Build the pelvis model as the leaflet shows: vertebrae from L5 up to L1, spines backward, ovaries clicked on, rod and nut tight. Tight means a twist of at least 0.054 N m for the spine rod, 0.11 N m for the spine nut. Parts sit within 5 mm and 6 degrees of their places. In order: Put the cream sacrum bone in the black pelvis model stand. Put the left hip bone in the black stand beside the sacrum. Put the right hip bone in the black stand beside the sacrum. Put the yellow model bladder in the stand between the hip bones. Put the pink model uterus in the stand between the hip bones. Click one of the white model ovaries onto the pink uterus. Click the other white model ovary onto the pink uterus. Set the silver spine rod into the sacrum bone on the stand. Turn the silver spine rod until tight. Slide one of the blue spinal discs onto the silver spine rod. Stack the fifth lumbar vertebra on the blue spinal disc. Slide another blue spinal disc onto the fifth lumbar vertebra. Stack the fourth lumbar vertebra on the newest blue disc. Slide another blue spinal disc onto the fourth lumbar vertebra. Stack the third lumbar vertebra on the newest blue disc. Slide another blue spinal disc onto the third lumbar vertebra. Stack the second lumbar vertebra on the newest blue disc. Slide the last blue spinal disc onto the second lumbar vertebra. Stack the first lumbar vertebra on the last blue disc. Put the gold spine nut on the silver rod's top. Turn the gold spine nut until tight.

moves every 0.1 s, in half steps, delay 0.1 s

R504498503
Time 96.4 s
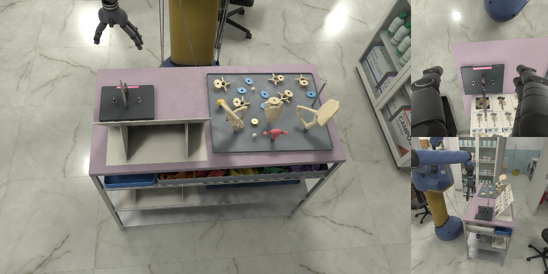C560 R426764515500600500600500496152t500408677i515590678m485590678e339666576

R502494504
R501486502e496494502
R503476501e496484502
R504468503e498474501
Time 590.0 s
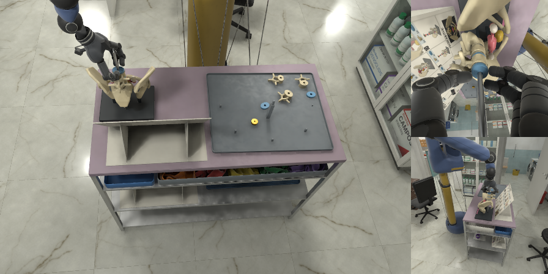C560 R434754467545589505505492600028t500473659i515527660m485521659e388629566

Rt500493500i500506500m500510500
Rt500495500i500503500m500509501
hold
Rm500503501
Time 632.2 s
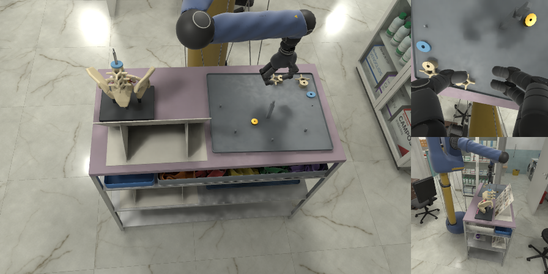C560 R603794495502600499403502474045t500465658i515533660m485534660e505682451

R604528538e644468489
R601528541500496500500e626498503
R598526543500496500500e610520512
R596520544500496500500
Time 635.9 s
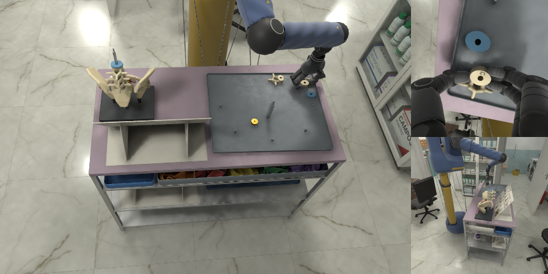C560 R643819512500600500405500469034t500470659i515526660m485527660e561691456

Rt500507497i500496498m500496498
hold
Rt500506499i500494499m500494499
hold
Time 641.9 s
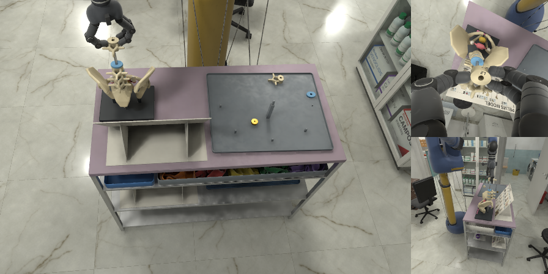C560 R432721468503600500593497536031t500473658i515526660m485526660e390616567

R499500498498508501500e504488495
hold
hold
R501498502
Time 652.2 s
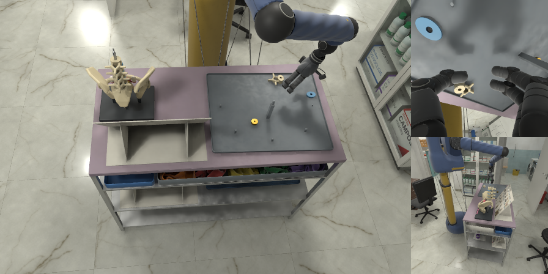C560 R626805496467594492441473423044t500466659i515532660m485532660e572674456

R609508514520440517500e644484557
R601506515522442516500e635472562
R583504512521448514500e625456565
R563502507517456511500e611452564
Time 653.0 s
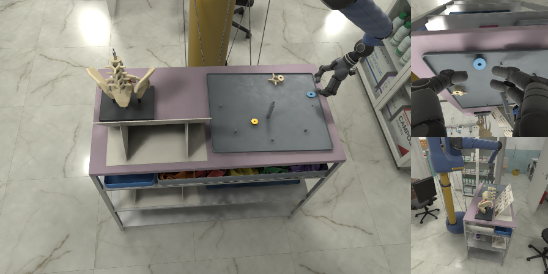C560 R654807499455589490503490401044t500466659i515532660m485532660e615660479

R501498502502496499500
hold
hold
R500498504
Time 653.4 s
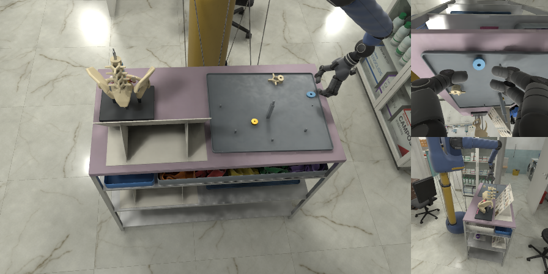C560 R654807499455589490505491401044t500466659i515532660m485532660e616659480

hold
R498498505
R497498506
R497498506
hold
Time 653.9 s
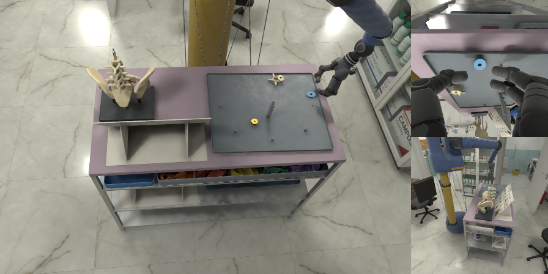C560 R654808499455589490505491401044t500466659i515532660m485532660e616659480

hold
R494510501
R487524500500502500500
R478540498
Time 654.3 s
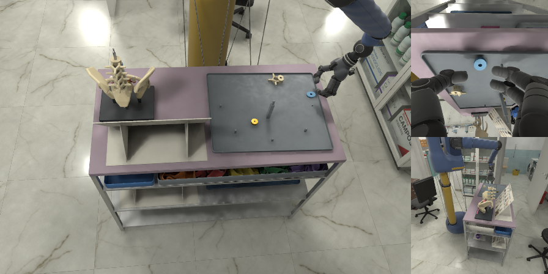C560 R652810499455589490504491400044t500466659i515532660m485532660e615661479

R474548498
R477540499
R486524499
R493510499
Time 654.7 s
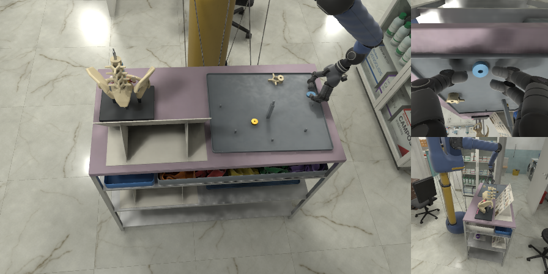C560 R648819498455589491504492400044t500466659i515532660m485532660e613667478

hold
hold
Rt500506500i500496500m500496500
Rt500513500i500488500m500488500
Rm500488500
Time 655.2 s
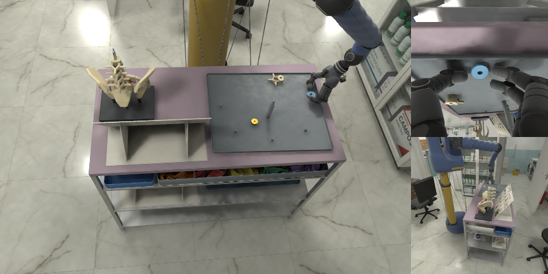C560 R647819498455589490504491400039t500469659i515530660m485530660e613667478

Rt500500499i500499500m500500499
Rt500500498i500500499m500502499
Rt500502497i500498498m500501498
Rt500505498i500497499m500497499
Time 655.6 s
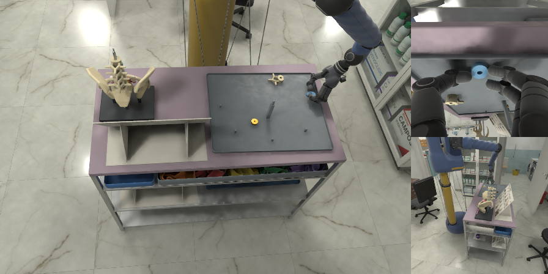C560 R647819498455589490504491400029t500474658i515525659m485525659e613667478

Ri500496499m500496499
Rt500504499
Rt500502500i500497500m500499501
Rt500501500i500498500m500501501
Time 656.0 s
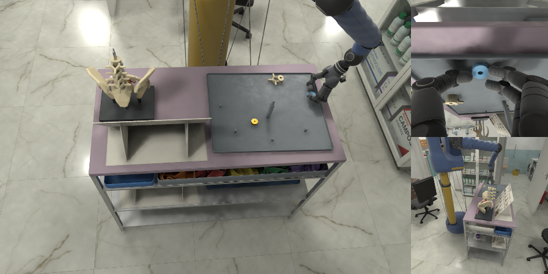C560 R647819498455589490504491400026t500475658i515525660m485522659e613667478

R501496502
R501492502i500497499
R500484504t500502499
R498470505
R497462504
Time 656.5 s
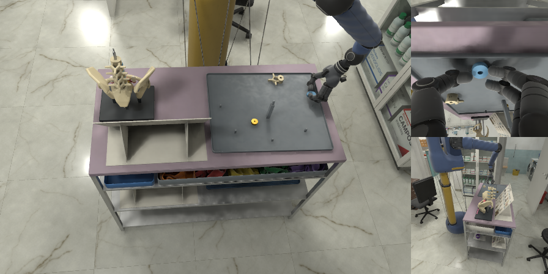C560 R647817498455589490504491400026t500475658i515525660m485523659e612665478

R499466503
R502474504
R500486504
hold
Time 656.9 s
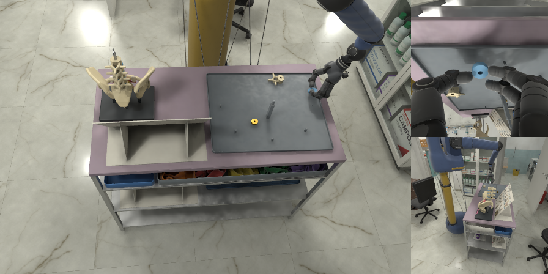C560 R647811498456589490504491400026t500475658i515525660m485523659e611661476

hold
hold
R498490501497506499500
R494484501495510496500
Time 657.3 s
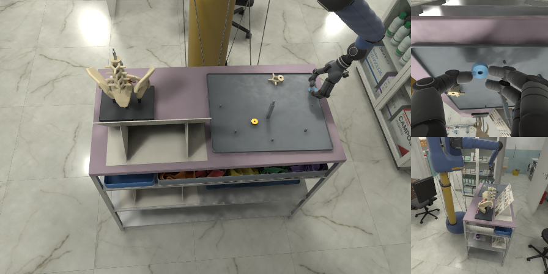C560 R647811498455589491503491400026t500475658i515525660m485523659e611661476

R479478500491520491500
R461472496489528488500
R439464492487538484500
R422458489485546481500m500499500e388464435
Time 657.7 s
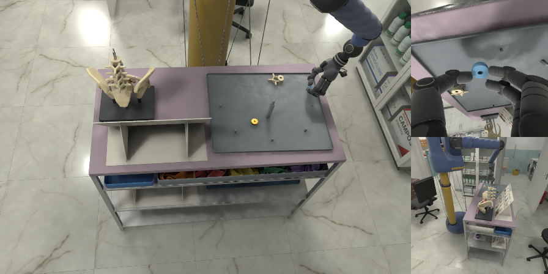C560 R639805496462592492482484403026t500475658i515525660m485523659e598656467

R410456489485550481500t500503499i500496499e381452438
R406452489488550481500t500504499i500495499m500498500e370458442
R401452489489550483500m500498499e350470444
R399456488491550482500t500505498e341478453
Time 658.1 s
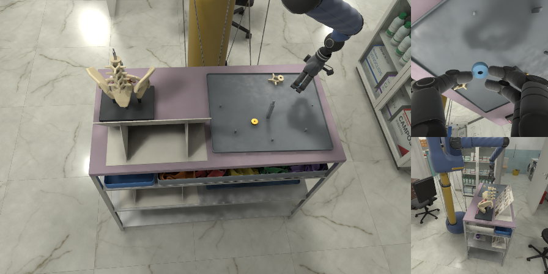C560 R619796493473596494445480419025t500476659i515525660m485521659e569647454

R400456487492548484500i500494498e343478463
R400454487494548485500t500505498i500493498m500498500e337478473
R406456489495544487500e334480482
R409458487497542486500e336482494
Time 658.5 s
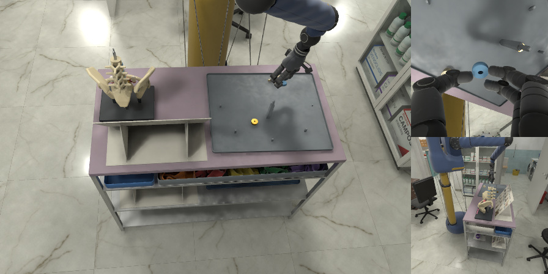C560 R598787489484599497418485444024t500476659i515525661m485519658e535642447

R413460485498540488500t500506497e342488505
R414462487499538489500t500504498i500494498m500501501
R416462486499536489500
R419460488500536491500t500503499
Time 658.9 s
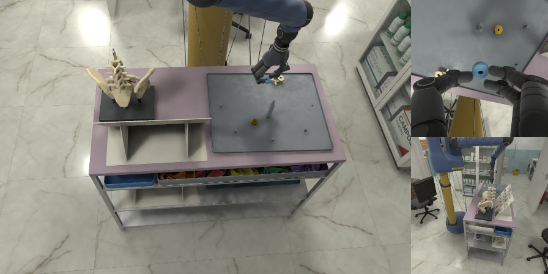C560 R582780486492600499406492467024t500476659i515525661m485519659e509640448

R424458488500534491500i500495498m500501500
R425458490501532493500t500504498i500494498
R424460493501530493500m500500499
R426462494501530493500t500505497i500493497m500499499
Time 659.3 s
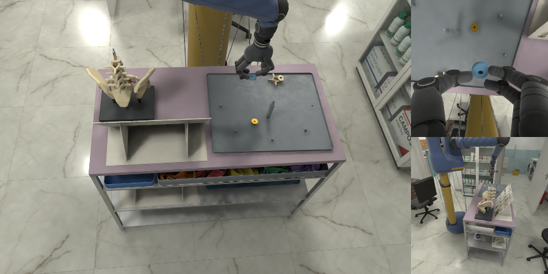C560 R563770482501600500400501495024t500476659i515525661m485520659e467642459

R426466494502530492500t500506497
R428466493502530492500m500499500
R428468493503528494500i500492497m500499500
R430468492503528494500
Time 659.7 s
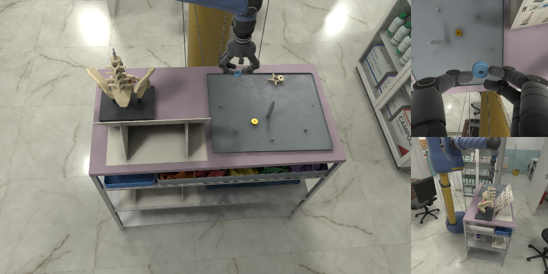C560 R548763480507600501402507517023t500476659i515525661m485519658e438649476

R429468495503528494500
R429466495503528494500
R426464496505528493500e409546607
R418458494505532493500e413530614
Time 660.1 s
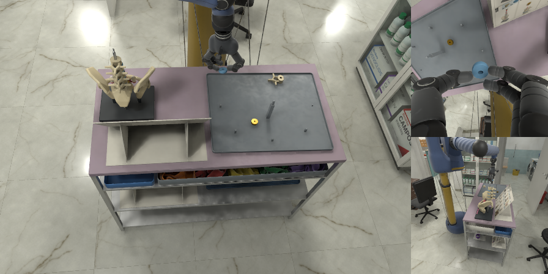C560 R532756478514599503408512538023t500476659i515525661m485519658e416660498

R409454491506534494500e416510619
R405452487508534494500e427504618
R400454487508534494500
R397456489510536493500
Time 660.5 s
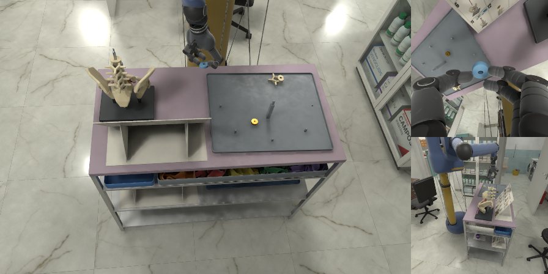C560 R511747475521598504422514561023t500476659i515525661m485519658e400662523

R394458493510536493500e451504617
R396460492510534493500e460484607
R399458493510534493500e467470596
R401456493511534492500e473464582
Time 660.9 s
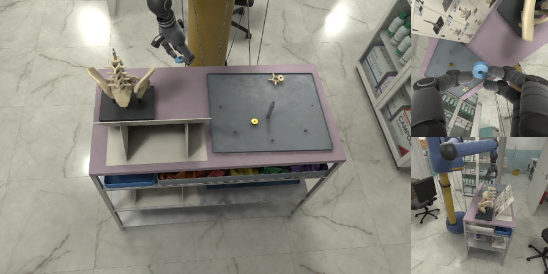C560 R489738472528596504441514580023t500476659i515525661m485519658e390660546

R398454491512534493500e480460574
R397456489512532493500e484452563
R396458487512532493500e488450554
R394460488512532493500e493452547
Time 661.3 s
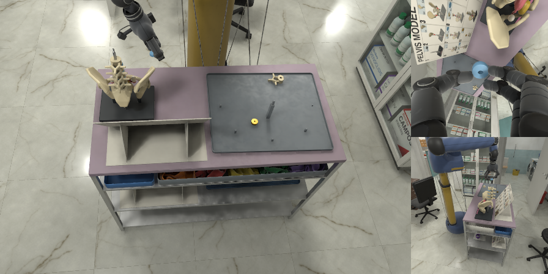C560 R466729469535593505464508593023t500476659i515525661m485519658e386651562

R395462490512532493500e497446538
R394466493514534493500e499446532
R403472497514532493500e501442524
R420484502515530494500e507428512
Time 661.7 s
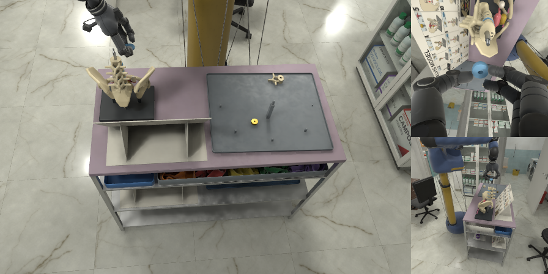C560 R443722467542590506488500599023t500476659i515525661m485519658e386640571

R443492503513526495500t500505497i500493497e509428504
R471500502510518497500m500501500e507452496
R491502500505512497500t500503499i500495498m500502501e504480491
R500502500e502496490
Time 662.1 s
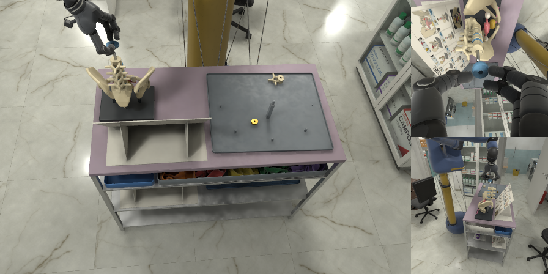C560 R434721468546588506502492600024t500476659i515525661m485519658e387629572

Re502498490
hold
hold
hold
R504498500
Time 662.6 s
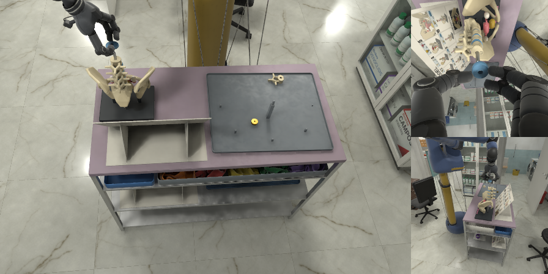C560 R434722468546588506503492600024t500476659i515525661m485520659e387628573

R505498497
R509498495
hold
hold
hold
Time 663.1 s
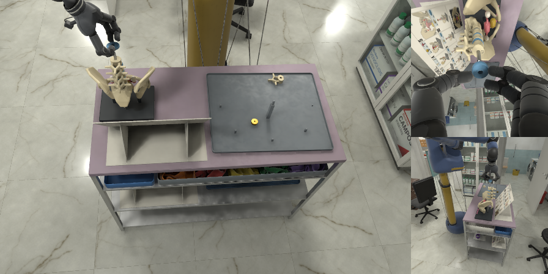C560 R435722467546588506503492600024t500476659i515525661m485520659e387629572

R503502501501500502500e503492485
R502508499e505482484
R504512498499502503500e506480486
R504514500499502503500e505480488
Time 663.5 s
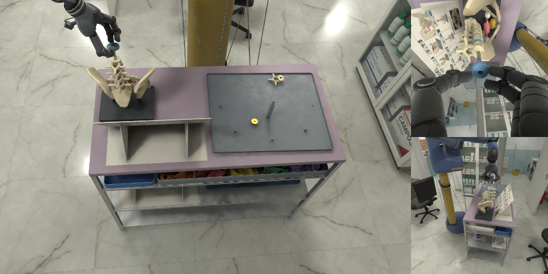C560 R435723467546589506503491600024t500476659i515525661m485520659e388626571

R504516503e505478488
R503516501499500503500e504484486
R502514499e505484484
R502512499e505484484
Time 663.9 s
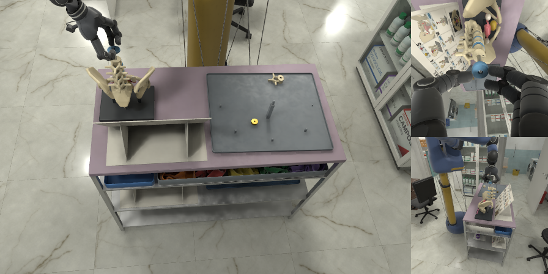C560 R435727467544590506504492600024t500476659i515525661m485520659e389621570

Re504490486
hold
hold
hold
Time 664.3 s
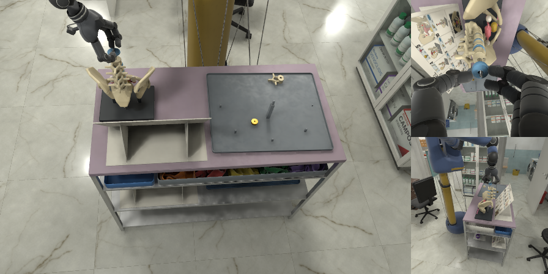C560 R434729467544590506504492600024t500476659i515525661m485520659e389619570

R503508501500502500500
R505518502
R505526502501502502500
R503528501
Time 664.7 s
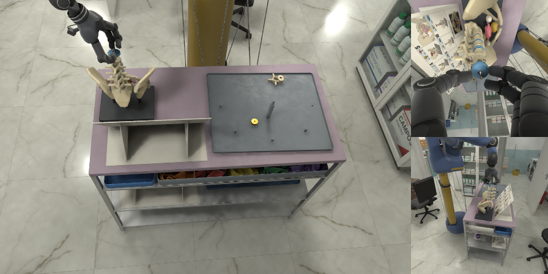C560 R435731467544590505505492600024t500476659i515525661m485520659e389621570

R502524499499502503500
R501514502
R502504504501502502500
R503500501t500502498i500496499
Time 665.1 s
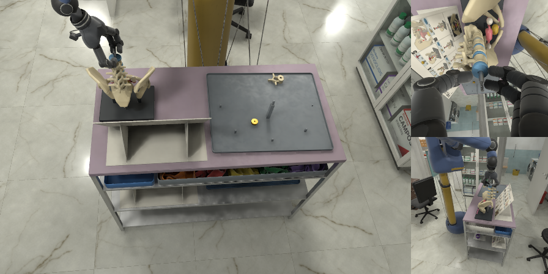C560 R434736467543590505506492599024t500476659i515525661m485520659e389622569

Rt500501500i500499500
Rt500499500i500501500m500501500
Rt500498500i500502500m500503500
Rt500496500i500504500m500504500
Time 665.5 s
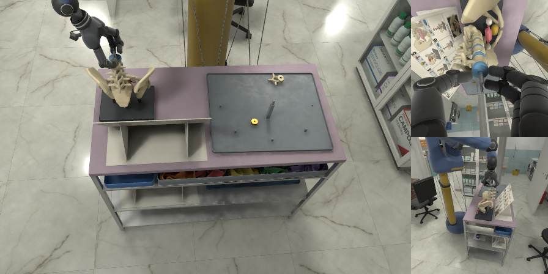C560 R434736467543590505506491599025t500476659i515526661m485521659e389622569

Rt500495500i500505500m500505500
Rt500492500i500506500m500508501
Rt500494499i500503499
Rm500505500
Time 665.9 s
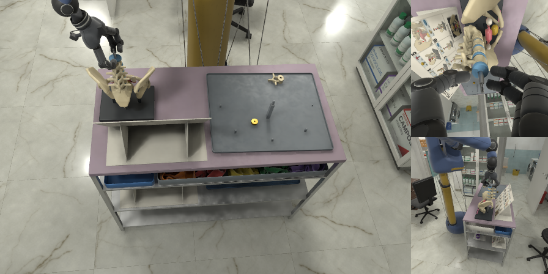C560 R434736467543590505506491599038t500469659i515531661m485528660e389622569

Rm500503500
hold
hold
Rt500501500
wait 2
R497482499
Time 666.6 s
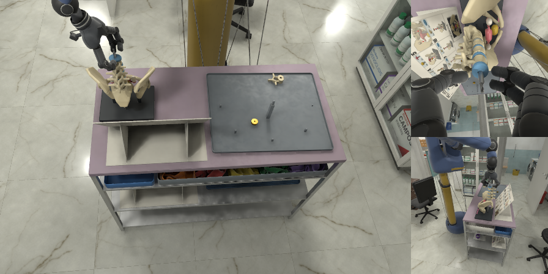C560 R434736467543590505506491599042t500467658i515531660m485531660e389622569

R489466497
R473446496e504482495
R459434495e506476494
R459440495e510468488
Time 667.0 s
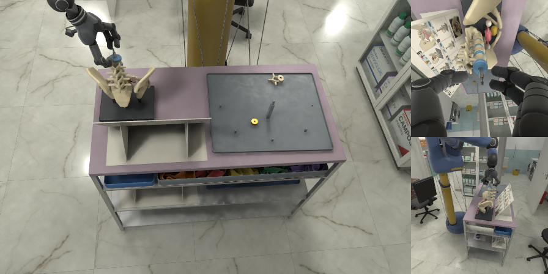C560 R431730466543590505506491599042t500467658i515531660m485531660e389619570

R473456496e515458481
R499476498501500502500e513464482
R527492504502500504500e509476484
R560504507502500504500e503494485
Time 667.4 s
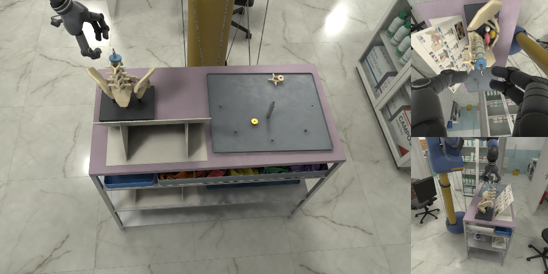C560 R425721465542591505507491599042t500467658i515531660m485531660e392610570

R584510510503500505500e498512483
R600518513502500508500e495526478
R607524514502500508500
R609528513503500505500
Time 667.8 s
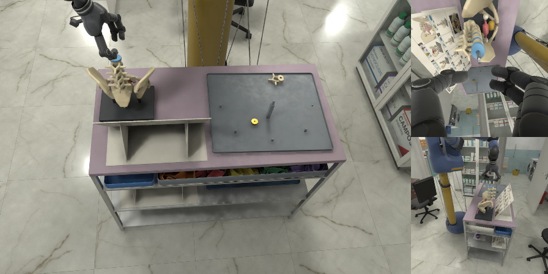C560 R440723467538592507507490599042t500467658i515531660m485531660e392612569

R608528511503500505500
R606528512503500505500e499532451
R606530512503500505500
R607534514502500504500
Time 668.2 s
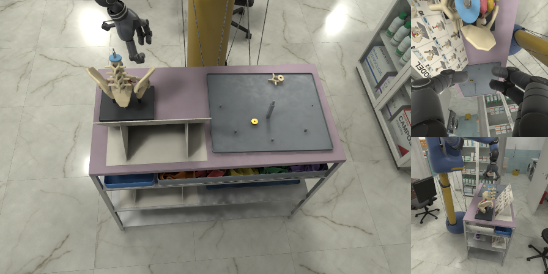C560 R466731470533594509508488599042t500467658i515531660m485531660e392619557

R606536516501500506500
R606536516501502506500e513536425
R606538516500502504500e514540425
R605538519500500504500e521540416
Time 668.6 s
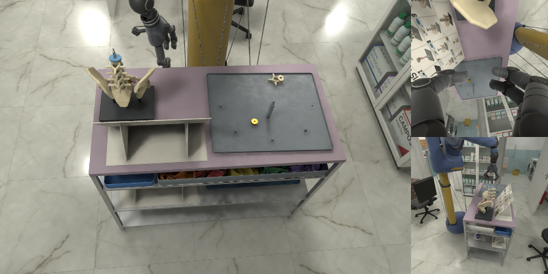C560 R488739474528595509509488599042t500467658i515531660m485531660e394626542

R603536523501500506500
R601536524501500506500
R603538523500500504500
R604540522500502504500
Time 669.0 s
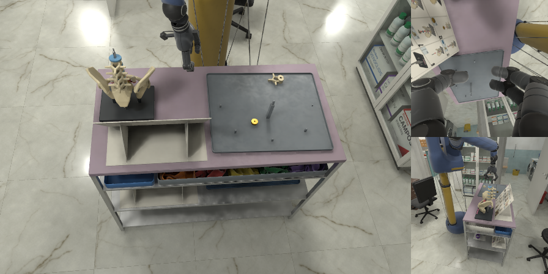C560 R510748478524597510510487599042t500467658i515531660m485531660e402634521

R603542520498502505500
R599542525499500507500
R597542530499500507500
R596542531498500505500
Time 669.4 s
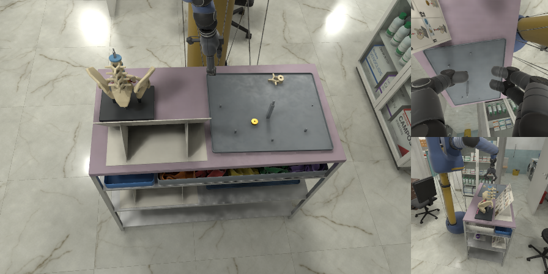C560 R529757482520597510511488599042t500467658i515531660m485531660e412643503

R594544532498500505500
R594546532498502505500
R592548533497502506500e596566415
R591548535497500506500
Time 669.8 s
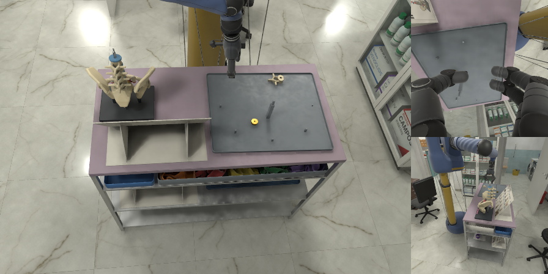C560 R552768489516598509513489599042t500467658i515531660m485531660e437662478

R596546535497500506500
R595546538497502506500
R595544538497502506500e626556438
R594544541497500506500e637530439
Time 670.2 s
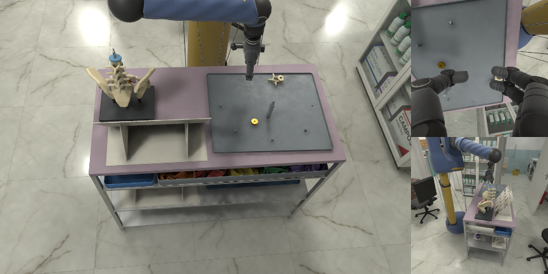C560 R572779497511599507514492599042t500467658i515531660m485531660e465677462

R594544541496500505500e644504442
R591544540496502505500e650492450
R587544540497502506500e644510464
R584548544497500506500e636536480
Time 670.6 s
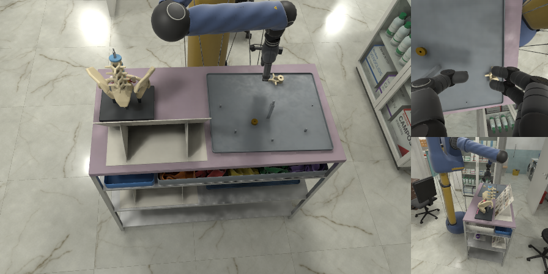C560 R591790505506600504515495599042t500467658i515531660m485531660e500679451

R583550549497500506500e635542490
R579546546496502505500e640510491
R571538539496502505500e638476492
R549530528496500505500e598484498
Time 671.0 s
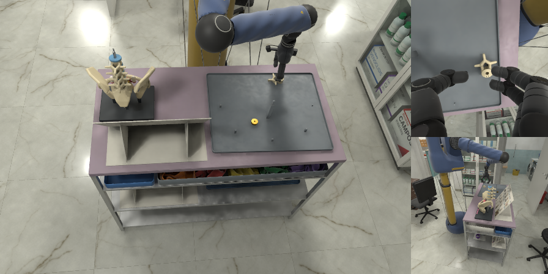C560 R609801514502600501516498599042t500467658i515531660m485531660e532681449

R530520518e552502504
R510508510
R500502504
hold
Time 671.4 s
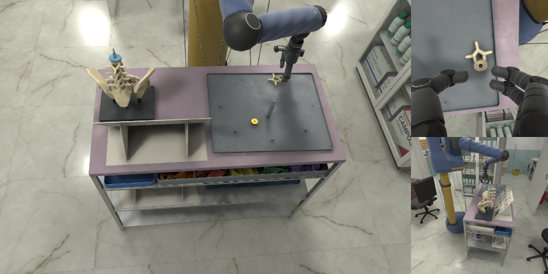C560 R614805517500600500516500599042t500467658i515531660m485531660e539682450

hold
hold
hold
R500496504
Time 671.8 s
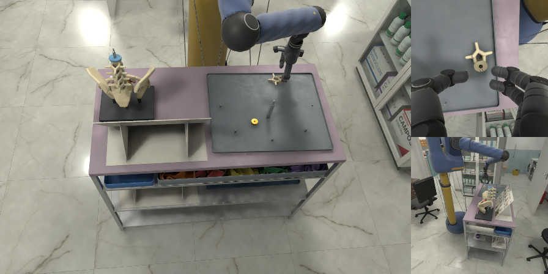C560 R614805517500600500516500599042t500467658i515531660m485531660e539682450

R497496506
hold
hold
hold
